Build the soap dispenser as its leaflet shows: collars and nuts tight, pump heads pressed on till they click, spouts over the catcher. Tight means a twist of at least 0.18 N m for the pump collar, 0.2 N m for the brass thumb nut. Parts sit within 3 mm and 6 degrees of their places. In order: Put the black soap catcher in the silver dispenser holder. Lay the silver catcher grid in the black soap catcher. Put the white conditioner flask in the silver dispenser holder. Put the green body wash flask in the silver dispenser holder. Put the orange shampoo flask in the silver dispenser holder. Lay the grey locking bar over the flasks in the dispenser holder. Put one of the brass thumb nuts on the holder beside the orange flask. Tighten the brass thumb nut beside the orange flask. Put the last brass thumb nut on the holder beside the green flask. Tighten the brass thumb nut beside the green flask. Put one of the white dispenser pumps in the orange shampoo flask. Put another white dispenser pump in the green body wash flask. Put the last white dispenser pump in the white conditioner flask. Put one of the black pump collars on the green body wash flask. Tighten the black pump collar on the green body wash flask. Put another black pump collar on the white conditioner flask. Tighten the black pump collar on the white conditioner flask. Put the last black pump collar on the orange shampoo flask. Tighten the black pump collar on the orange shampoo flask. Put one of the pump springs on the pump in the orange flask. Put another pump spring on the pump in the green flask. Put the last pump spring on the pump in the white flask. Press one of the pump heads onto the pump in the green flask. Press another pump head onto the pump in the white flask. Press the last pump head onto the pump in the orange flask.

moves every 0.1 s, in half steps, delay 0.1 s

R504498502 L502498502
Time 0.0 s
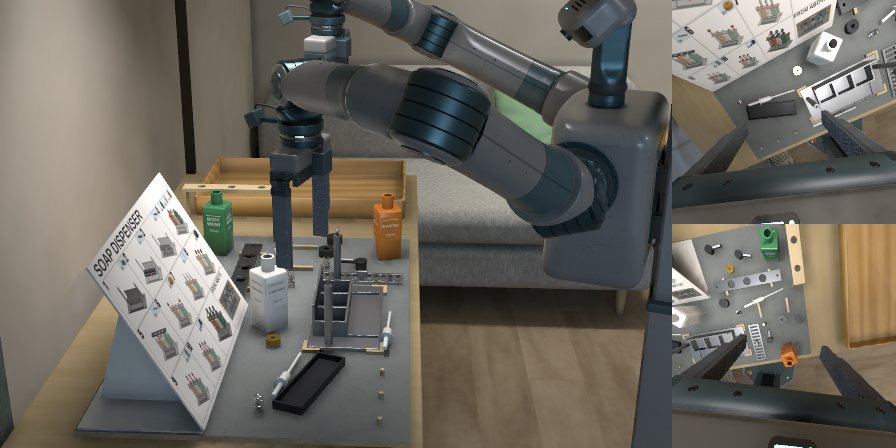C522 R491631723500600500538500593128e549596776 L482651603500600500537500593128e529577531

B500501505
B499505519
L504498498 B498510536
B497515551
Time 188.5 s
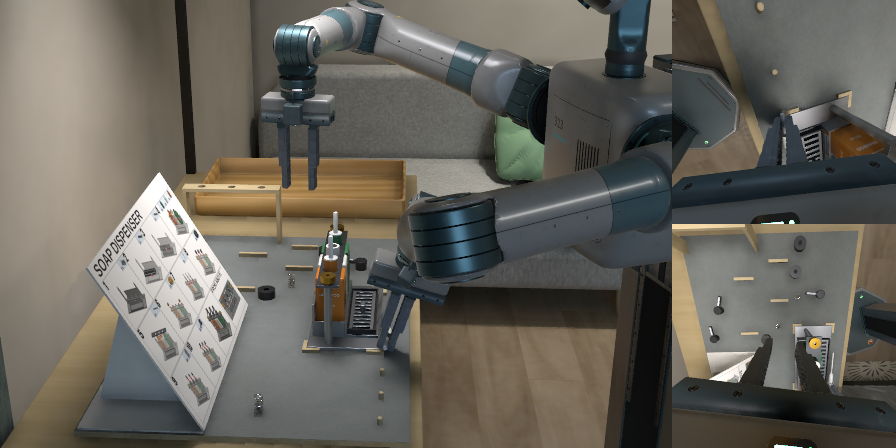C522 R478653683500600500597500477040e511590761 L516702618476595521404473510007e534613523

L502452498496504500500
L504430496486512499500
L506422494472522500500
L503418492462528503500e479382566
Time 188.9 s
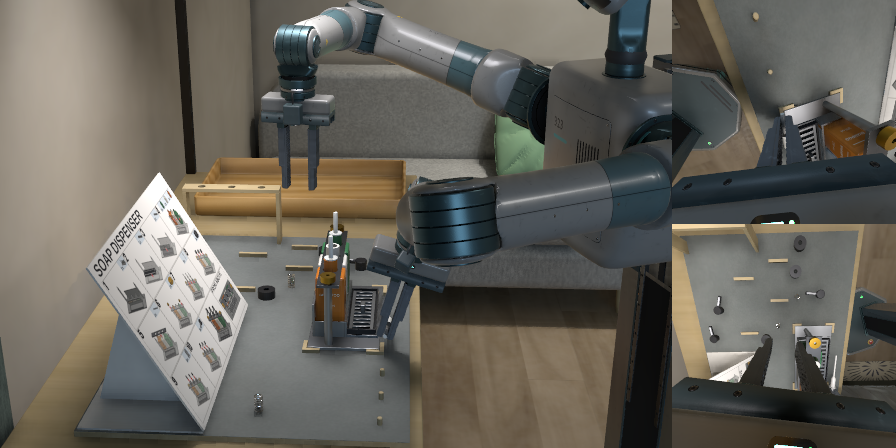C522 R478653683500600500597500477040e511590761 L516695618476595518405473515007e533607524

L501418490458532505500e482382581
L499418490456534507500e488386581
L499420492459534509500e494396583
L496420498459536511500
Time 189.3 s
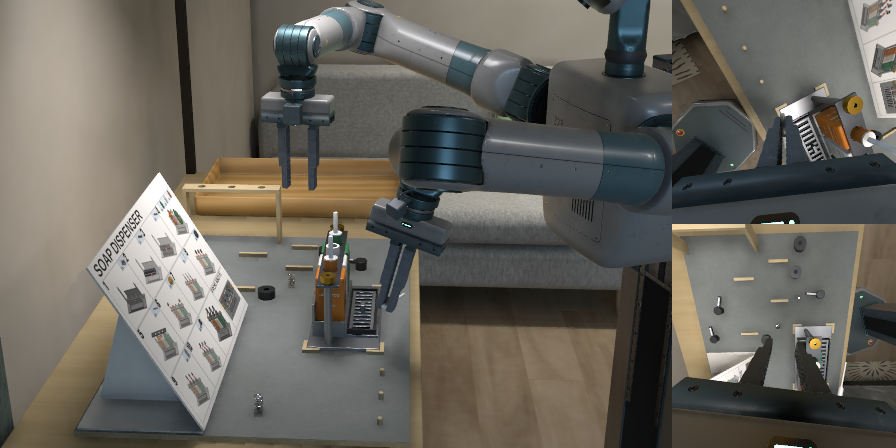C522 R478653683500600500597500477040e511590761 L516681617475597500410477537007e530589536

L490422505459536515500
L485424513459536517500
L481426517461536521500
L477428522462536523500
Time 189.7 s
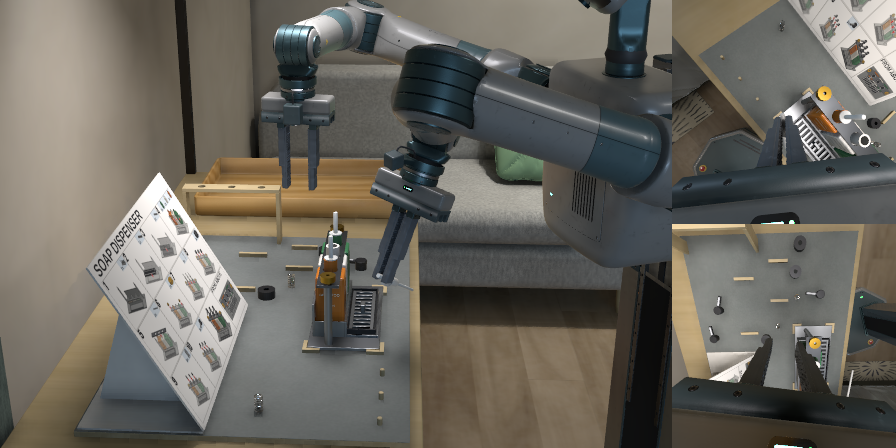C522 R478653683500600500597500477040e511590761 L514669618466593484422482560007e530573550

L476428526464536527500
L472430532466538528500
L471430538468538530500
L469432542470538532500e526446580
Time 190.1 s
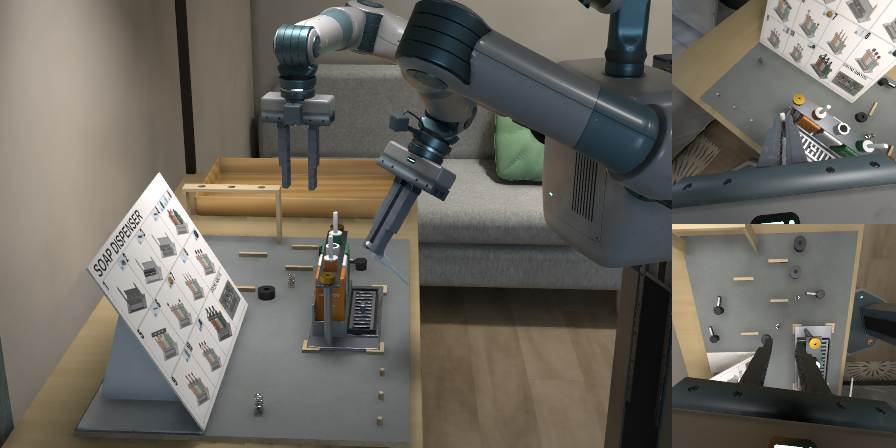C522 R478653683500600500597500477040e511590761 L509656623447581475441486580007e533559568

L467432544472538534500e527448574
L467434544476538534500
L469436546478538534500
L469440548480538535500
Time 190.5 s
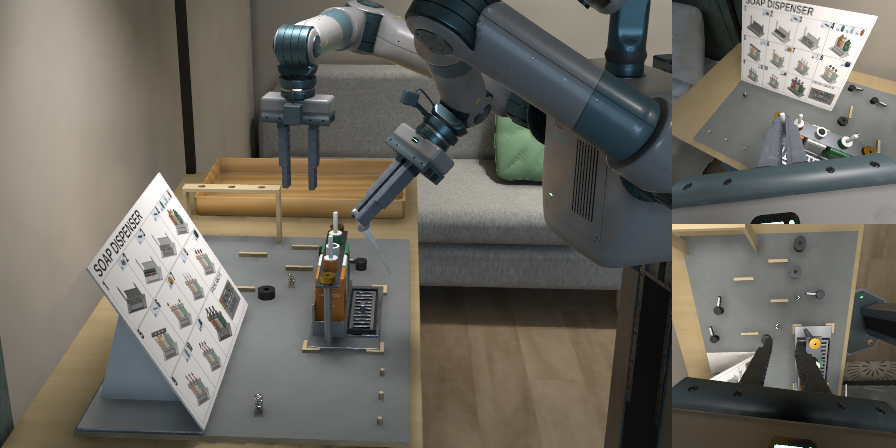C522 R478652683500600500597500477040e511590761 L503646631428565477462490592007e537551579

L469440550483536537500
L470442552485536537500
L472442552487536537500
L474446552489538537500
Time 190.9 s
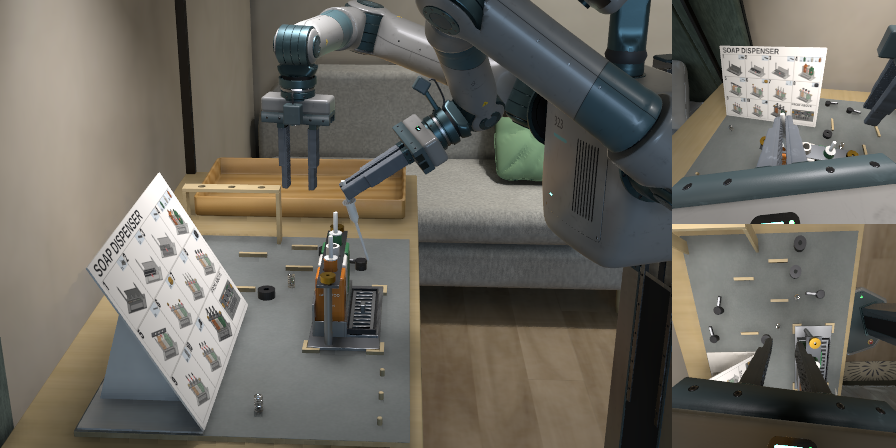C522 R478653683500600500597500477040e511590761 L498637638414550486481493598007e540548585

L475448550491536537500
L479460544494532532500
L485474537496526528500
L492486525499518518500
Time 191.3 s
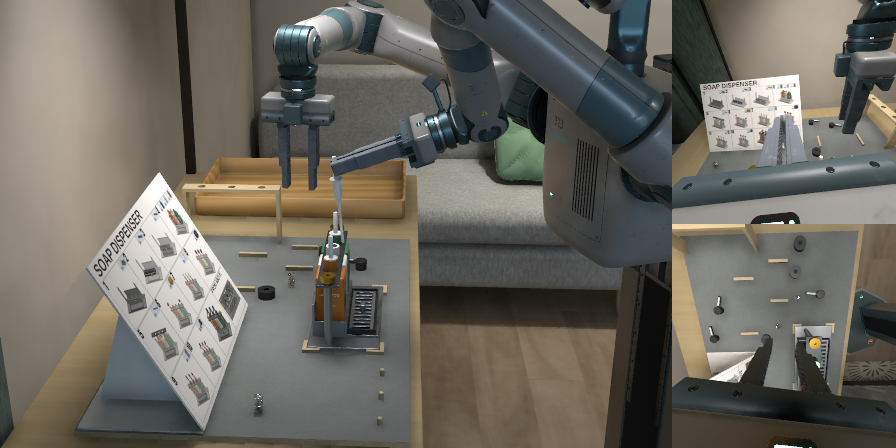C522 R478653683500600500597500477040e511590761 L493630646405532502501497600007e542546590

hold
hold
hold
hold
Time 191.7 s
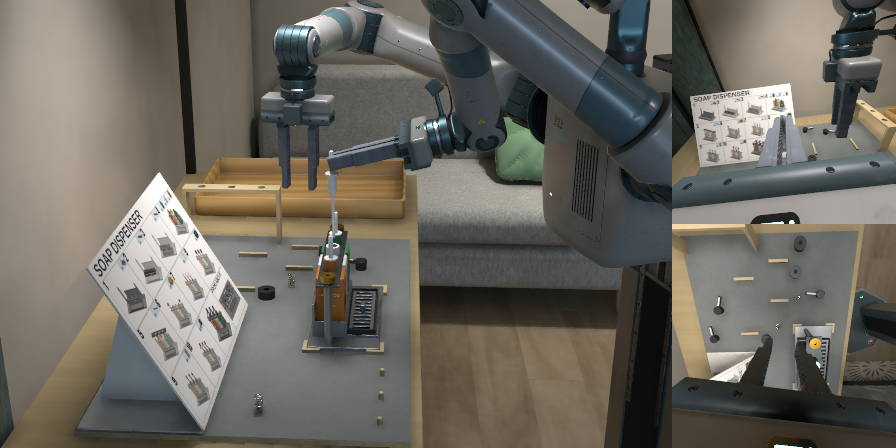C522 R478653683500600500597500477040e511590761 L492629649404526508507498600007e542546592

L502506498
L502516498
L504542498
L504566498e451574513
L504588498e441596520
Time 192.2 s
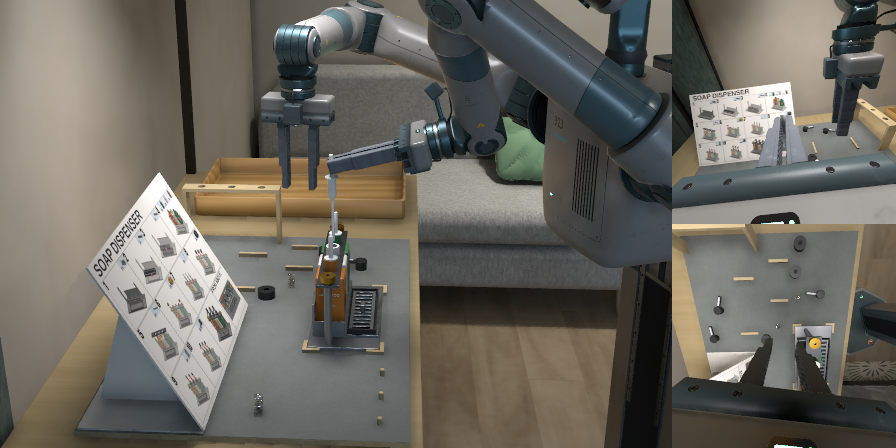C522 R478652683500600500597500477040e511590761 L492631649404526508507498600007e541548593

L504596498e444602524
L504588498e451598517
L506572500e456590505
L506552500e466574496
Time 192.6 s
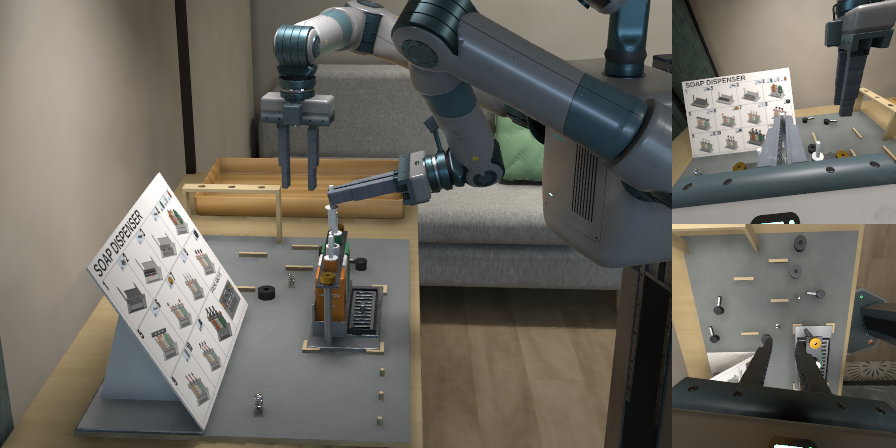C522 R478653683500600500597500477040e511590761 L492646648404526508507498600007e532564596

L504538498
L502530498
L502530498
L502534500
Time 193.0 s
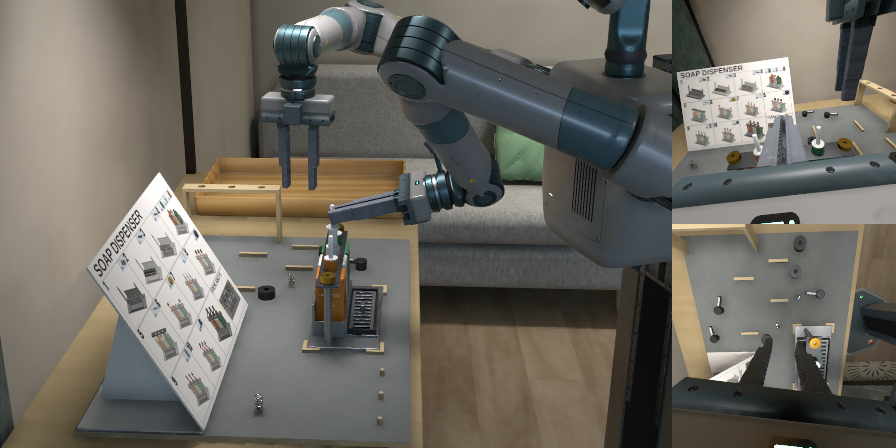C522 R478652683500600500597500477040e511590761 L492654648404526508507497600007e527574596

L502540500
L502538498e489542509
L502530498e486542495
L504518498e489532493
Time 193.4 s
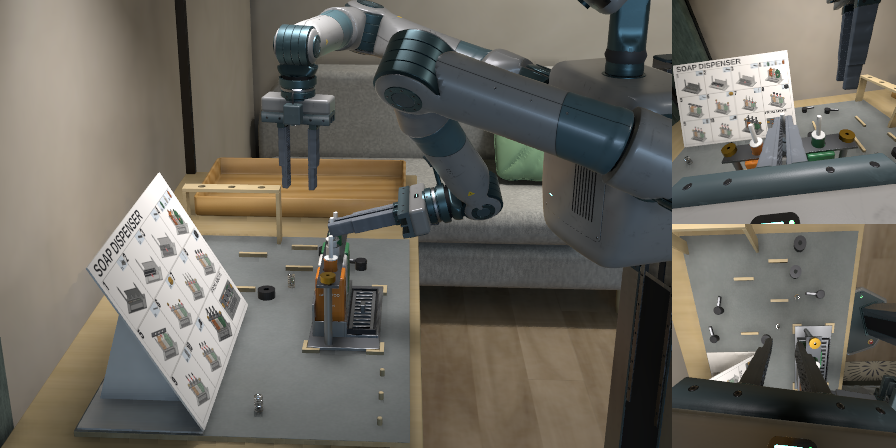C522 R478653683500600500597500477040e511590761 L492660649404526508507497600007e526579598

Le493518492
hold
hold
R493510492500488500505 L502502500500500500518
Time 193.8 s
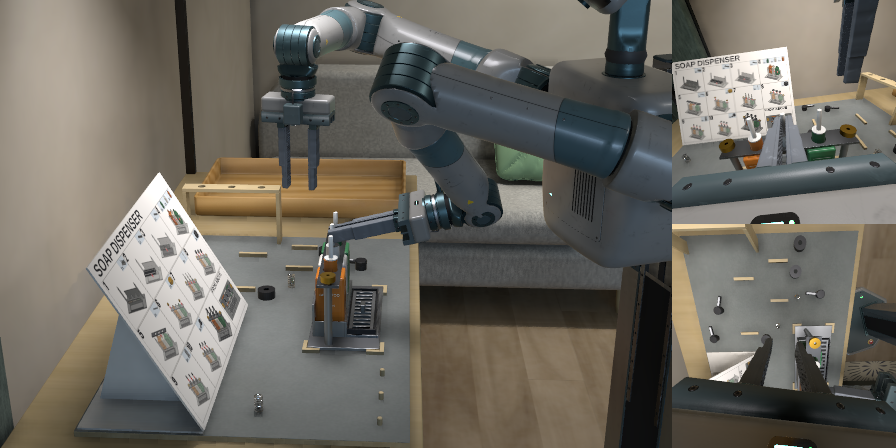C522 R478652683500600500597500477040e511590761 L492663648404525508507498600007e524583598

R481524483500474500504
R464544470500456500500
R451562461500440500500 L502494498
R443572458500430500500e456532451 L504474498500500498500
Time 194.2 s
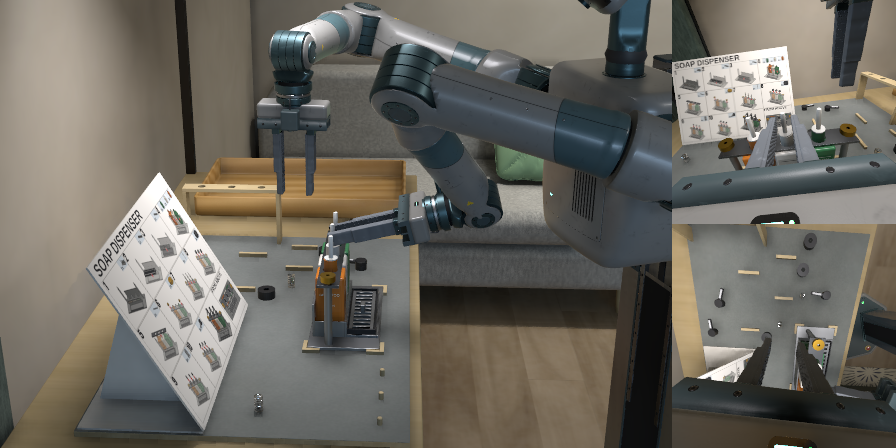C522 R475656681500600500599500488044e509592759 L492663649404525508507498600025e524583598

R443580458500424500504e458532451 L504452496
R447584460500422502500 L504430494499500488500
R455588463500422502500 L507424485496500476504
R470590472500426502500 L511432461495502464500
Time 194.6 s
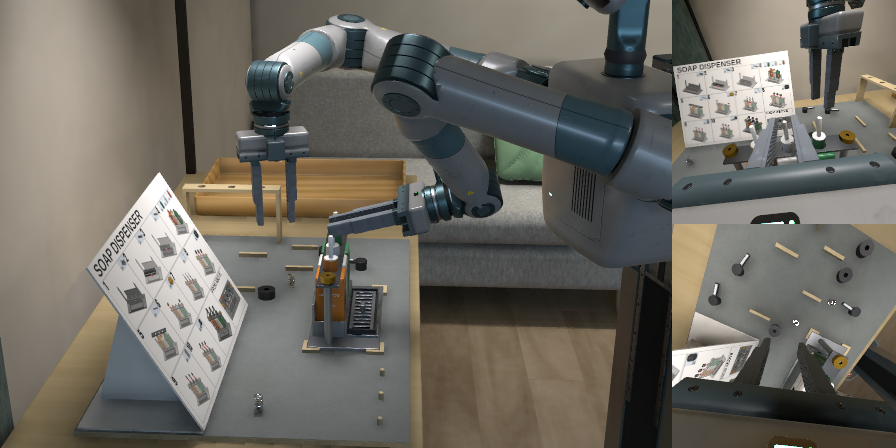C522 R464671674501600500594499534048e501598749 L492656648405529507507498600025e526574592

R485590483500434502500 L519452432497502458500
R493578492500454502500 L525474404497502454500
R500560496498474502500 L530490386497502452500
R502536498 L531498373496502450500
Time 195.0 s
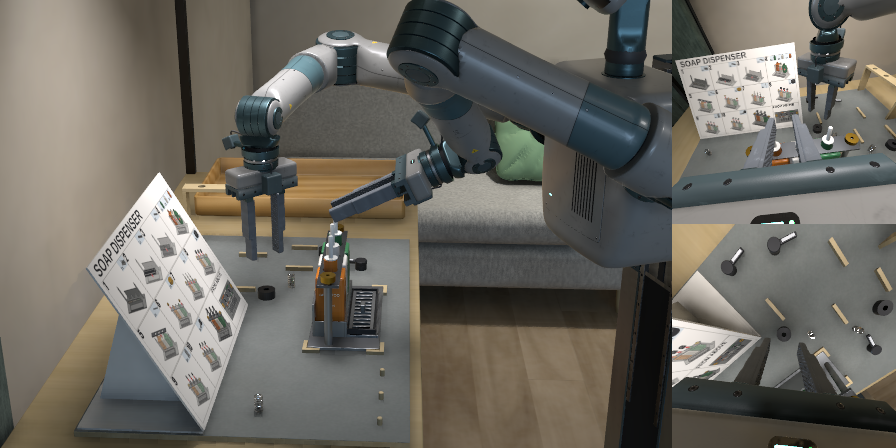C522 R461685671501600500577499564048e498605746 L495649637414550507507499600029e533560567

L533504367496500448503
L534506363496500448500e586462326
L536510363494500448503e593468339
R502498500 L536508363494500450500e598476355
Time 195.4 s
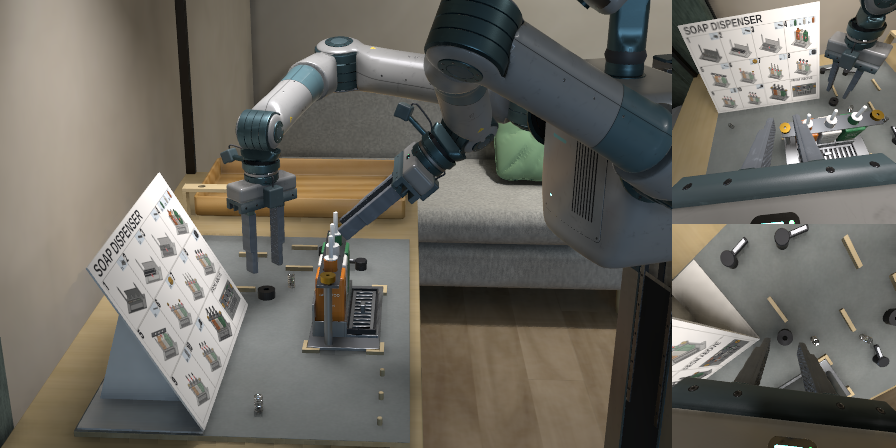C522 R461688671500600499575500566048e498607746 L499649618429570506507499600032e542555544

L536508363496500450500e597486369
L536508363496500450500
L536508361496500448504
L538506361496500448500
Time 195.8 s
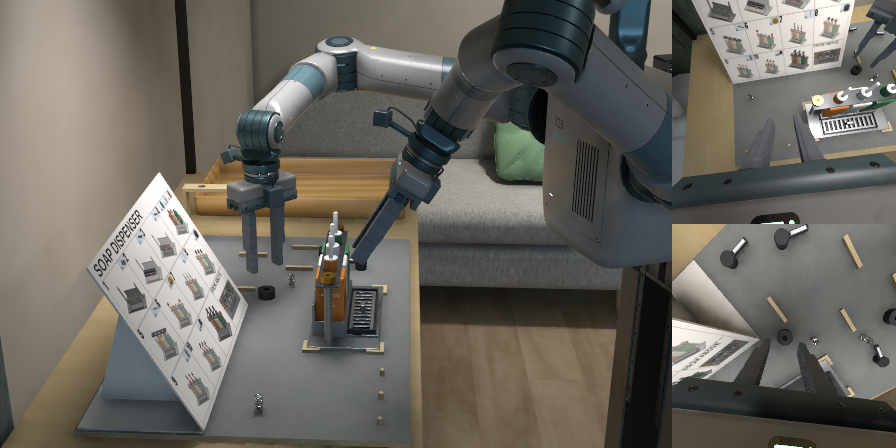C522 R461688671500600499575500566048e498607747 L504651596451587504507500600033e558551522

L538504361494500448500
L540504363494500448500e551538426
L541504367494502450503e540538441
L536502385495500458500e527532458
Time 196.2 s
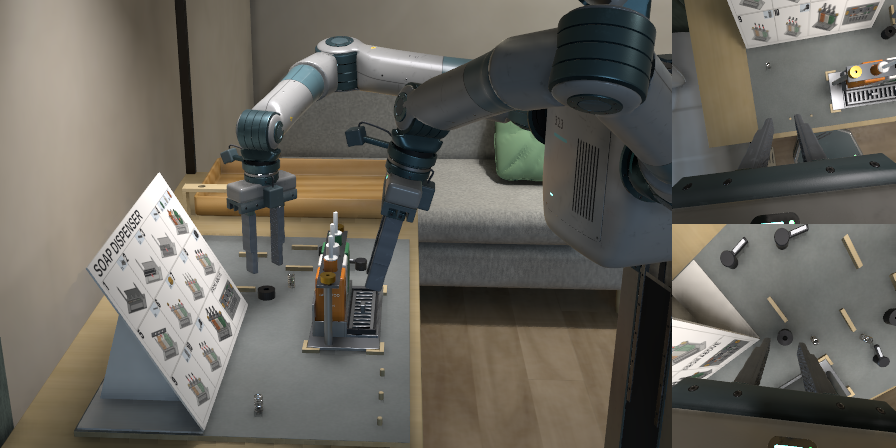C522 R461688671500600499575500566048e498607747 L510652573478598502507499600037e570556506

L528500412496500468500e516526471
L518500445497500480500e503516488
hold
hold
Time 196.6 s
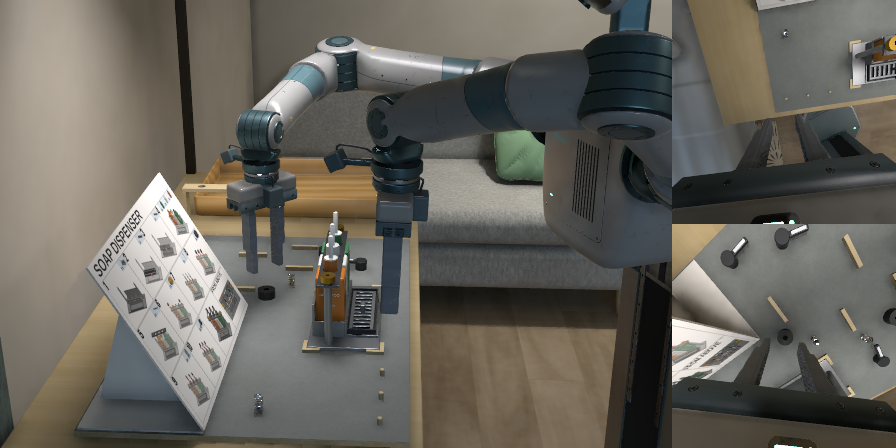C522 R461688671500600499575500566048e498607747 L515653557499600501507499600040e575561499

L504498498498500498500
hold
hold
R504510502
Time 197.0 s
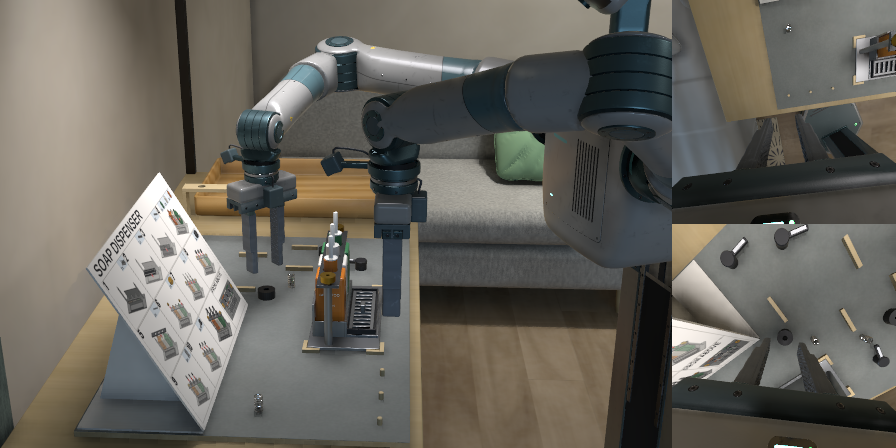C522 R461688671500600499575500566048e498607747 L515653556500600501507499600040e575560500

R504526504502498500500
R504552504
R502568500e493528490
R502568498e493528490
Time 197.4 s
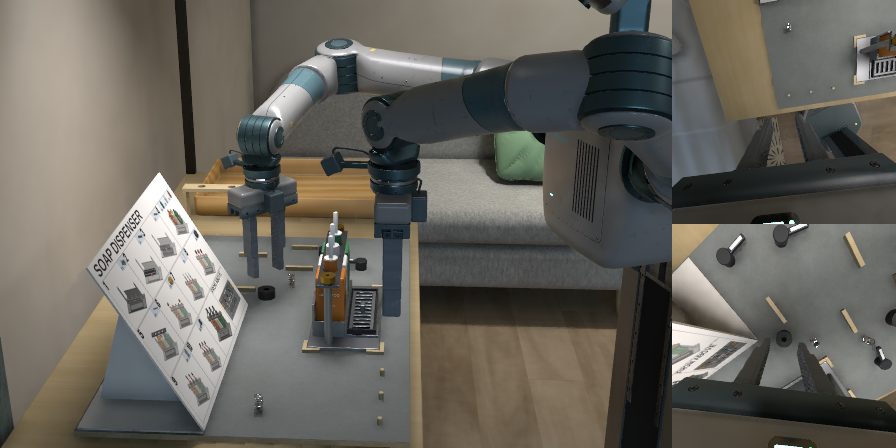C522 R461694671500600500575500567048e498610746 L515652556500600500507500600040e575560500

R502558500e493524488
R504536500
hold
hold
